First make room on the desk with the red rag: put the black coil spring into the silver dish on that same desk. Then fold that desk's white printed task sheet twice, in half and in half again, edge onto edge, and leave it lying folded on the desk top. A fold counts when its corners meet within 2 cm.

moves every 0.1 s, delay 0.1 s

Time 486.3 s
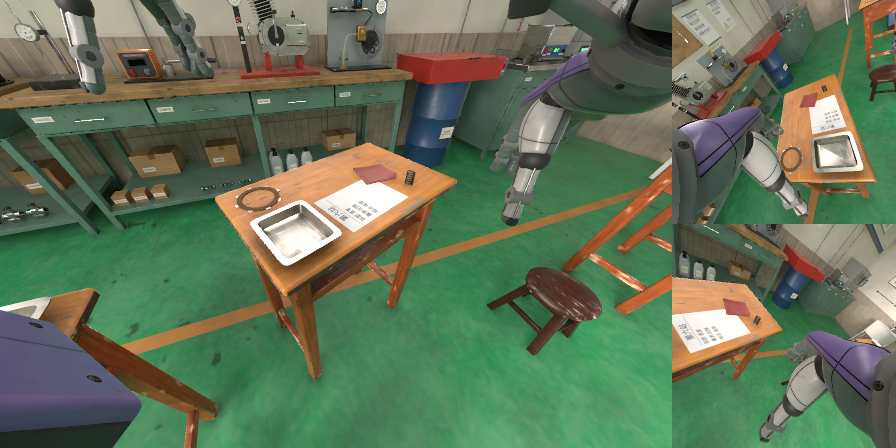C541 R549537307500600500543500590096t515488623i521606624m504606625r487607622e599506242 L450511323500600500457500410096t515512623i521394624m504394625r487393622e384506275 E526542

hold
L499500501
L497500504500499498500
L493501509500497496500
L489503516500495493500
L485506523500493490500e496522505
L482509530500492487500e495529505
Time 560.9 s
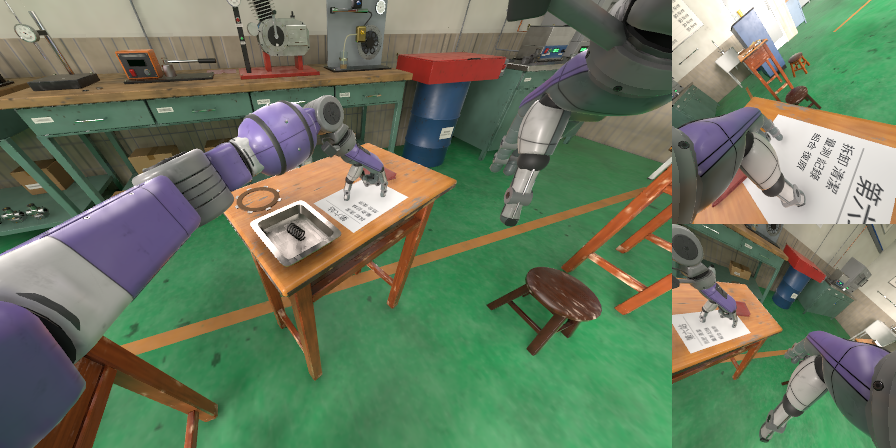C541 R549537307500600500543500590096t515488623i521606624m504606625r487607622e598518248 L518586374501600500401501484057t515502624i515404625m506456574r490460567e445546319 E525542

L499506501
hold
hold
hold
L500506498500498500500
L503506493500495500500
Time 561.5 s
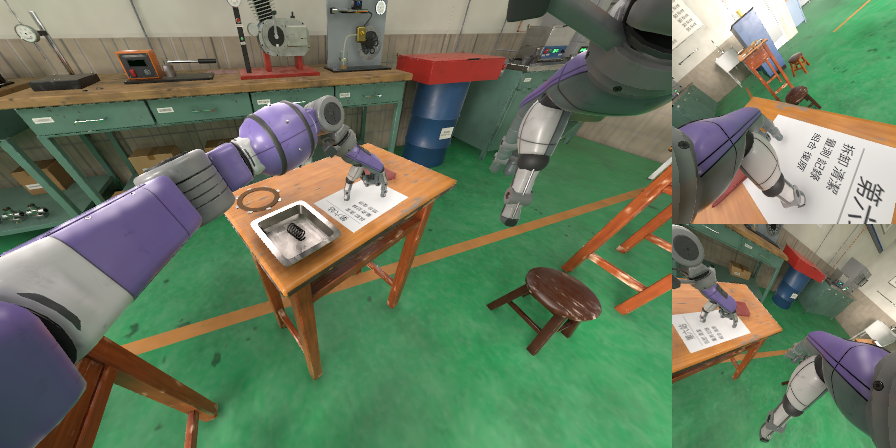C541 R549537307500600500543500590096t515488623i521606624m504606625r487607622e598518248 L518586375501600500401501484058t515503624i515404625m506456574r490460567e446546319 E525542

L506506487500493500500t501499501
L509505483499491500500
L509506482499491500500t504498501
L509506484499492500500
L506506488499494500500t504499500i501500500
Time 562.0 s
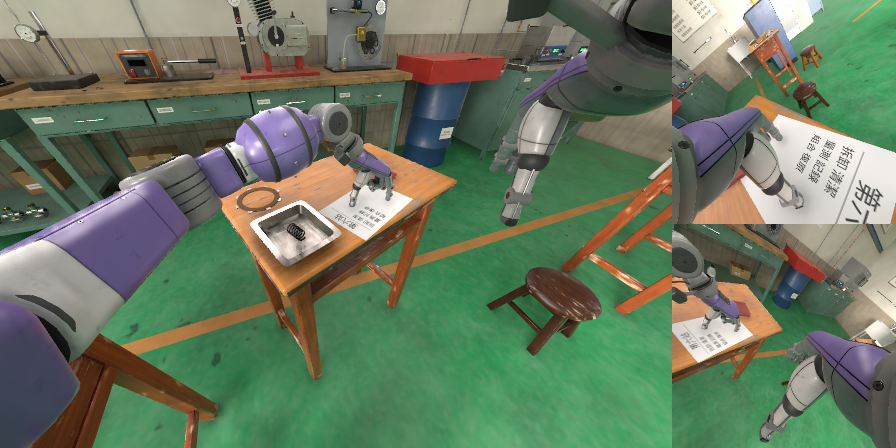C541 R549537307500600500543500590096t515488623i521606624m504606625r487607622e598518248 L522586368501600501404501471057t512503624i515405625m506456574r490460567e441548318 E525542

Lt503495501i501506501m500500499r500500499
Lt503490501i501511501m500500497r500500497
Li501510501
Lt502493501i500507501m500500497r500500497
Li500504500m500500497r500500497
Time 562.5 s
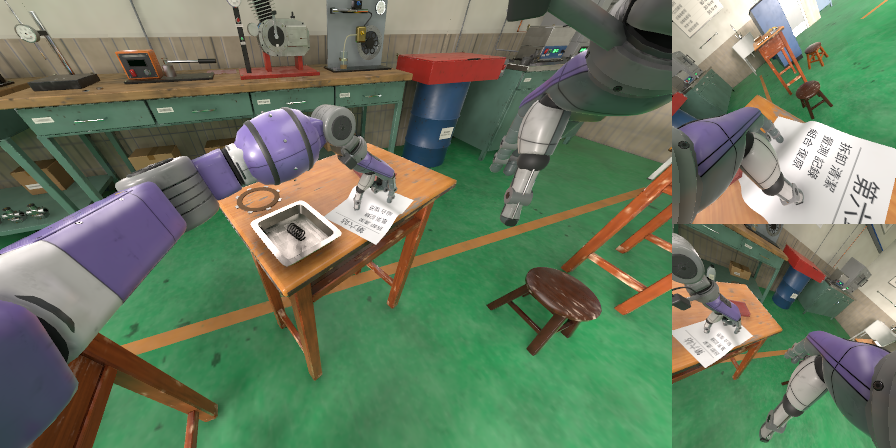C541 R549537307500600500543500590096t515488623i521606624m504606625r487607622e598518248 L523585366501600500406501467051t514499625i515410626m506456572r490460564e440548318 E525542

Lt501498500i500502500m500500497r500500497
L499506499500497500500t502499500i501500500r500499498
L499506498500493500500r500499500
L498506497499489500500m500500501r500500501
L498506496499485500500t503500500m500500502r500501502
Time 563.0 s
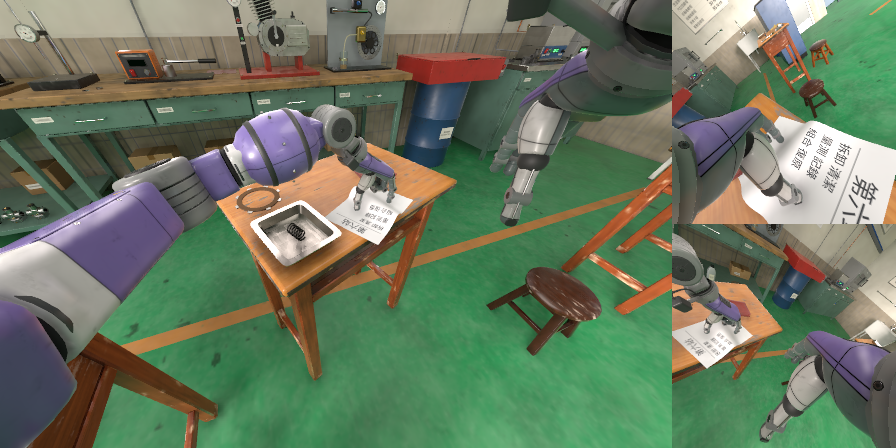C541 R549537307500600500543500590096t515488623i521606624m504606625r487607622e598518248 L523585365501600501408501461051t512499624i516410626m506456568r490459561e439548318 E525542

L497506495500482500500i499500500m500500503r500501502
L497505495500481501500r500500502
L497505495499480501500m500500502
L496505496500480500500r500500501
L495505496500480500500t501500500r500500501
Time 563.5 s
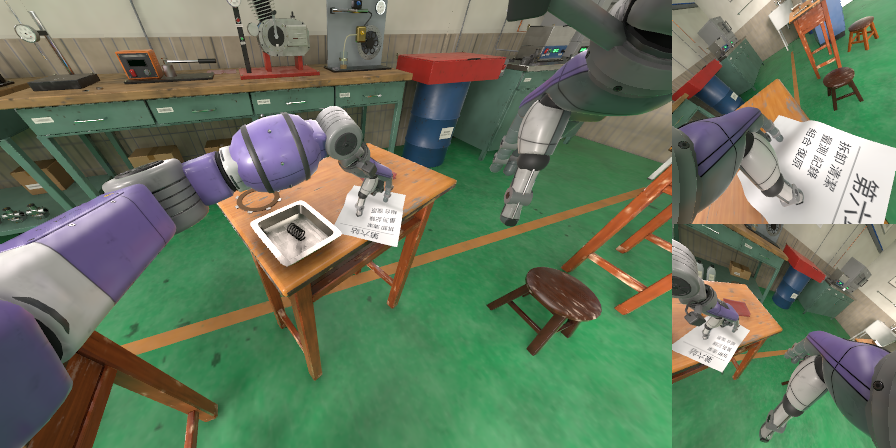C541 R549537307500600500543500590096t515488623i521606624m504606625r487607622e598518248 L522585363501600500425501434053t514500624i515407626m506456572r490459564e436548317 E525542

L496506495500480500500m500500501
L497505495500480500500r500500501
L496505495499481501500
L495506495500480501500
L495506496500480500500
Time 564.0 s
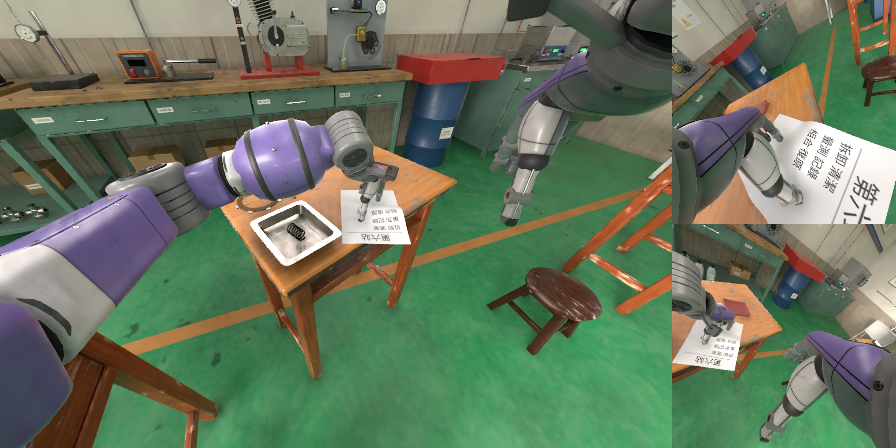C541 R549537307500600500543500590096t515488623i521606624m504606625r487607622e598518248 L520585361501600500451501413053t513500624i515407626m506456573r490460565e436550317 E525542

L495506495500480500500
L495506495500481501500
L495505495500480501500
L495505495500480501500
L495505495500481500500
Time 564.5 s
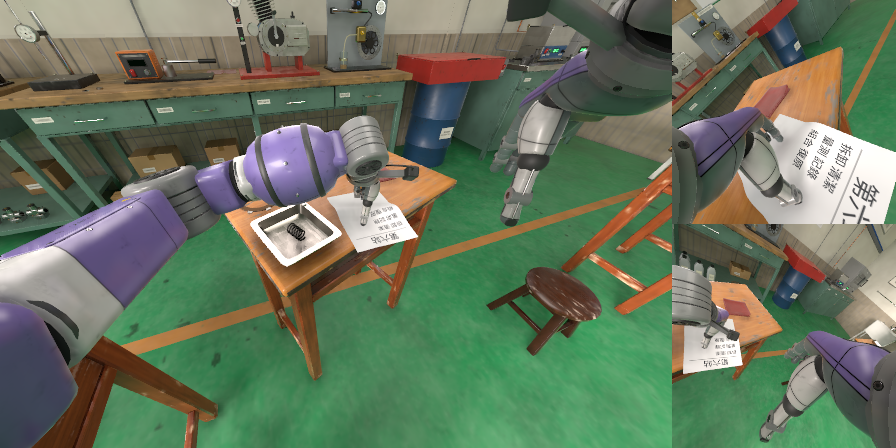C541 R549537307500600500543500590096t515488623i521606624m504606625r487607622e598518248 L517586359500600501484501401052t512499624i515407626m506456573r490460565e440551317 E525542

L495505496500482500500
L496505496500484501500
L497505497500487501500
L497505498500491501500
hold
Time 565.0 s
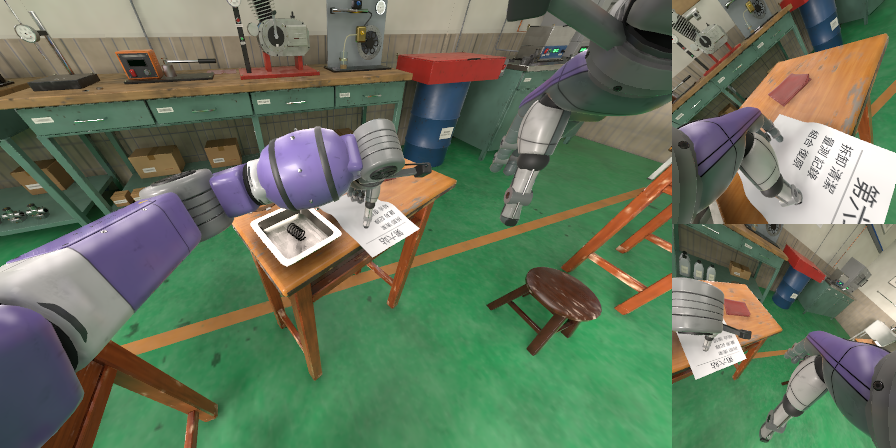C541 R549537307500600500543500590096t515488623i521606624m504606625r487607622e598518248 L515586358500600501511501401052t512500624i515408626m506456573r490460565e445552317 E525542

hold
hold
L500493500
L499485499
L494475500500503500500
L486472500500507500500t501502500i500495499m500500501r500500501
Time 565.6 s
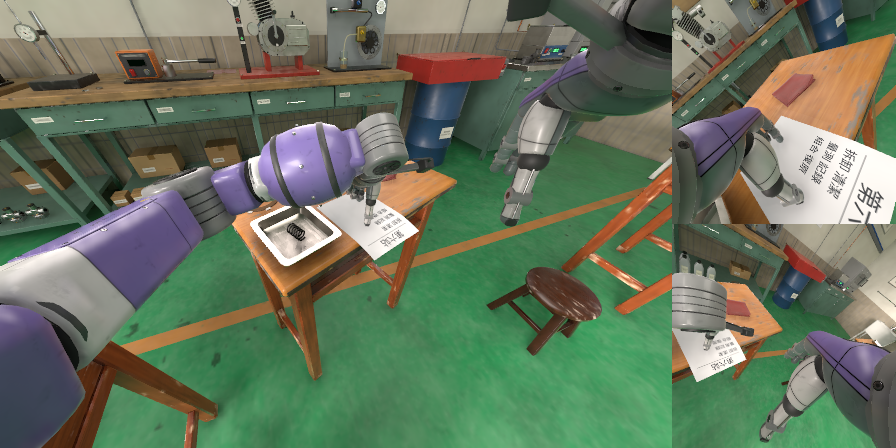C541 R549537307500600500543500590096t515488623i521606624m504606625r487607622e598518248 L515583358500600501512501401052t514500624i515409626m506456573r490460565e446551318 E525542

L474475502500515500500
L479487502500514500500m500500501
L490497501t500501500i500499500
hold
L501500500
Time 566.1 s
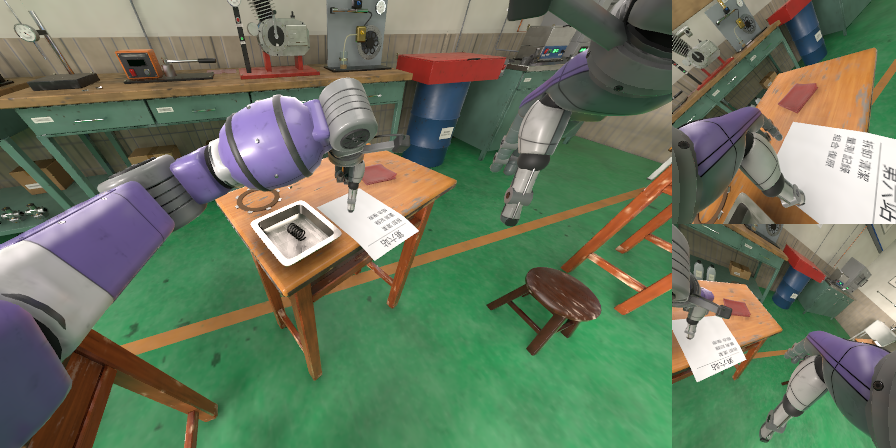C541 R549537307500600500543500590096t515488623i521606624m504606625r487607622e598518248 L507574358500600501495501400057t515502624i515404625m506456574r490460566e435547317 E525542

hold
L497498500500502500500
L490494502500507500500
L480490503500514499500
L467488504500522499500
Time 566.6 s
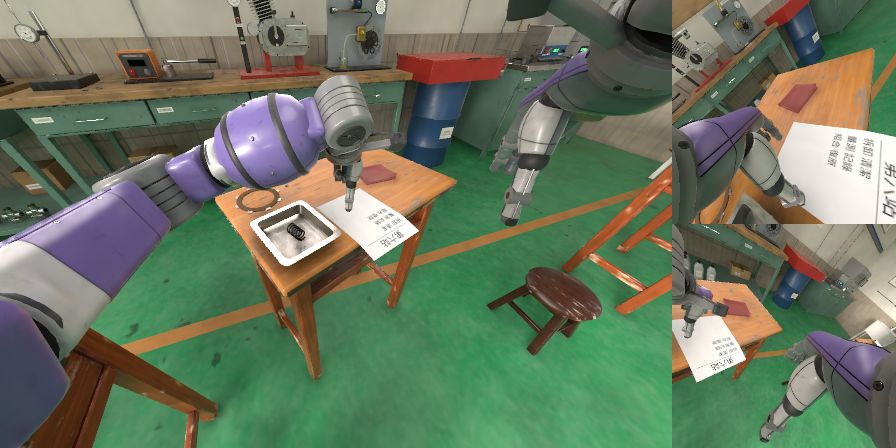C541 R549537307500600500543500590096t515488623i521606624m504606625r487607622e598518248 L505572358500600501491501400057t515502624i515404625m506456574r490460566e433547317 E525542

L458487504500527500500
L453487504500530500500
L455488504500530500500
L457489504500528500500
L462489503500524500500
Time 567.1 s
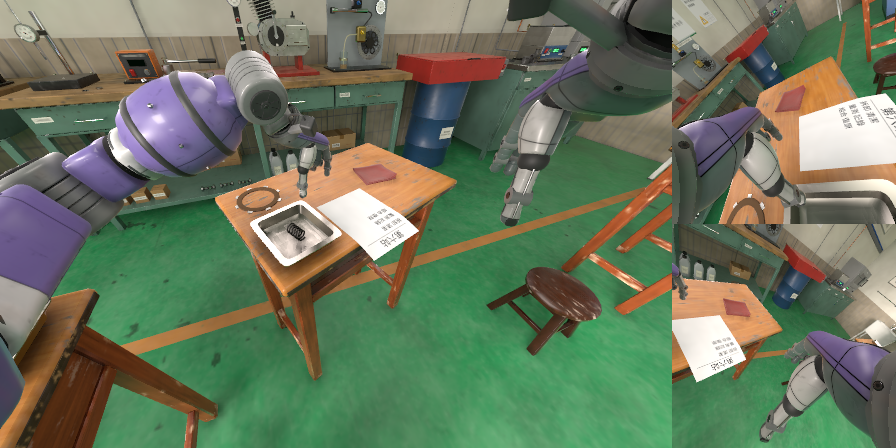C541 R549537307500600500543500590096t515488623i521606624m504606625r487607622e598518248 L485566360500600501447501415057t515502624i515404625m506456574r490460566e408543307 E525542

L468491503500520499500
L478494502500514499500
L489497502500508500500
hold
L500500500
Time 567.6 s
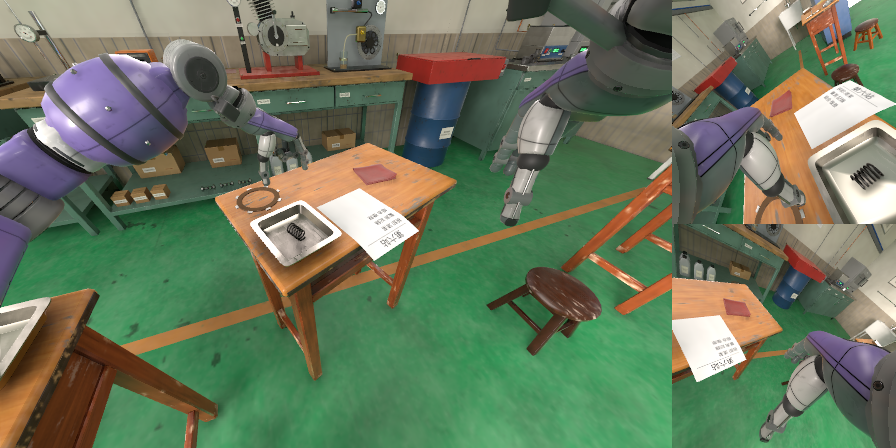C541 R549537307500600500543500590096t515488623i521606624m504606625r487607622e598518248 L471562362501600502424502436057t515502624i515404625m506456574r490460566e399540300 E525542

hold
hold
R499501500500500501500
R497504499499499503500
R494508497497499506500
R490511496495498509500e503506498
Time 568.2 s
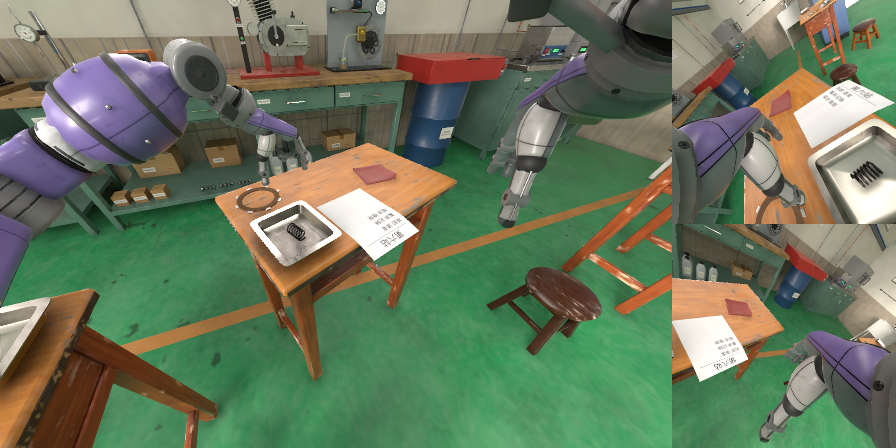C541 R548538307497600499543502590096t515488623i521606624m504606625r487607622e598518248 L471562362501600501423502436057t515502624i515404625m506456574r490460566e399540300 E525542

R486514495494498512500e504507497
R484516493493499514500e504509497 Le499496500
R480518491491499517500e505511496
R476517488490499521500e505515496
R473516485488500525500e506517494
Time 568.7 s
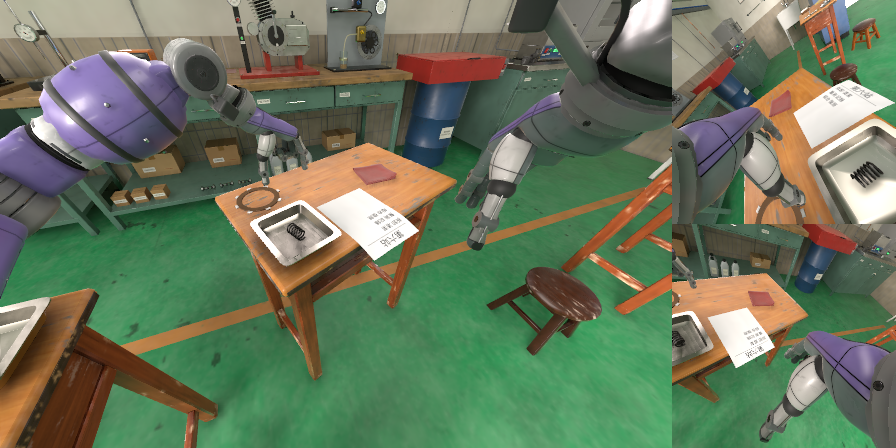C541 R538546303472595486537524590096t515488623i521606624m504606625r487607622e600523247 L471562362501600501423502436057t515502624i515404625m506456574r490460566e399539300 E525542

R471514483486501527500e507519493
R468509481483502530500e507519492
R467504480481504533500e506522492
R468496481479506535500e507522489
R470489482476509537500e507523487
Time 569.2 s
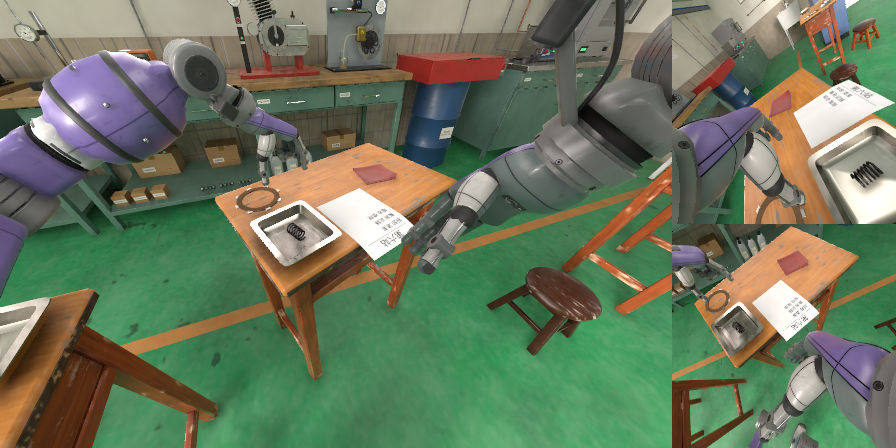C541 R520549292429561466517563576096t515488623i521606624m504606625r487607622e603532244 L471562362501600501423502436057t515502624i515404625m506456574r490460566e399538300 E525542

R473479487473511538500e505522489
R477471494469512539500e504522490
R482463503466514540500e501520493
R488457513462514539500e499516497
R495454523459513537500e496513502
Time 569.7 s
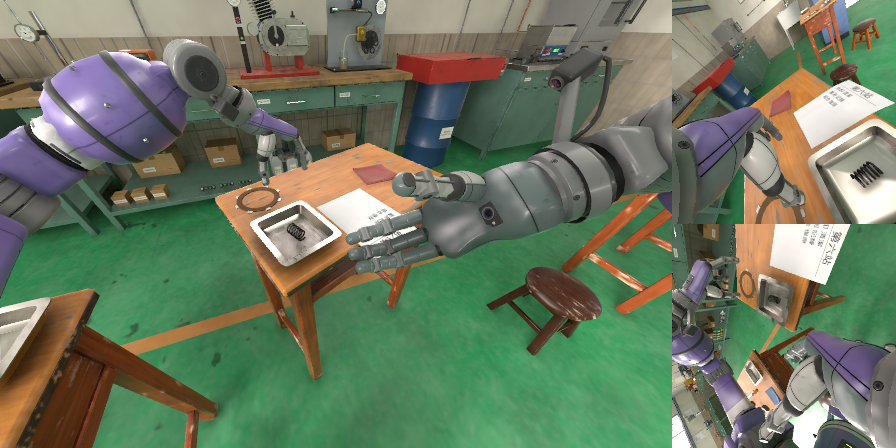C541 R507533289405483473474590534096t515488623i521606624m504606625r487607622e605543239 L471562362501600501423502436057t515502624i515404625m506456574r490460566e399539300 E525542

R500453533455512538500e494512506
R507456540454510537500e492511509
R513462547452507537500e491511511
R517468552450505537500e489510512
R518477555449502536500e488509513
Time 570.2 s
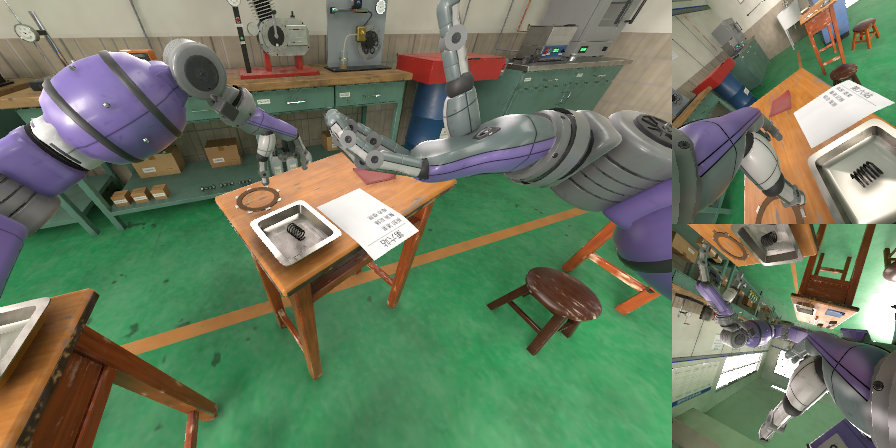C541 R511508311438428529422558477096t515488623i521606624m504606625r487607622e602548242 L471562362501600501423502436057t515502624i515404625m506456574r490460566e399538300 E525542

R517485555450499536500e486508515
R515494556450497535500e485508516
R512504553451495534500e485507516
R509512550451493534500e484507515
R503521546451491533500e483507515
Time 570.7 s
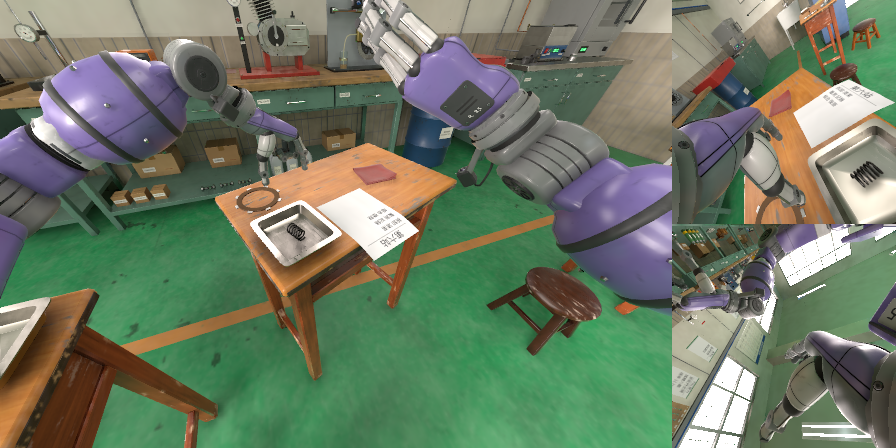C541 R520505341474456586414470458096t515488623i521606624m504606625r487607622e595551250 L471562362501600501423502436057t515502624i515404625m506456574r490460566e399538300 E525542

R497528543450490533500e482507515
R491535538450489532500e482506515
R485540533450489529500
R480545529450491521500
R480546523454494509500e481493518
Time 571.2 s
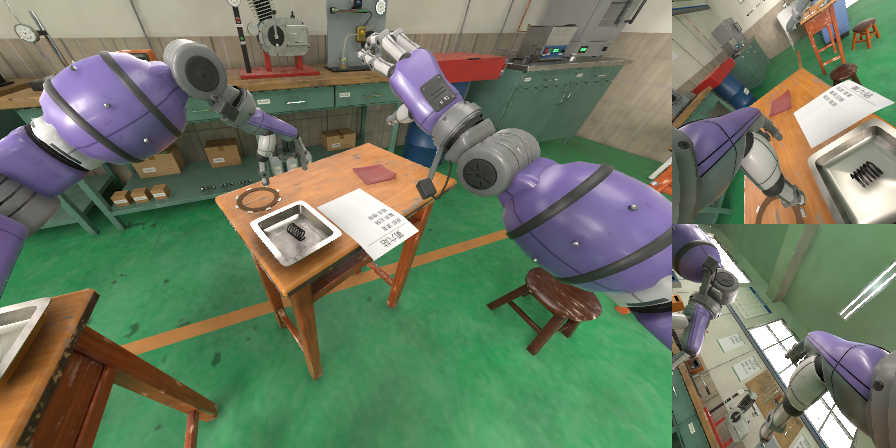C541 R516525361463523590454411504096t515488623i521606624m504606625r487607622e586554257 L471562362501600501423502436057t515502624i515404625m506456574r490460566e399539300 E525542

R485542517461497497500e484488516
R492537510468499489500e486486514
R498533505473501486500e488484512
R502529500475501486500e489483511
R505526496476501487500e489483511
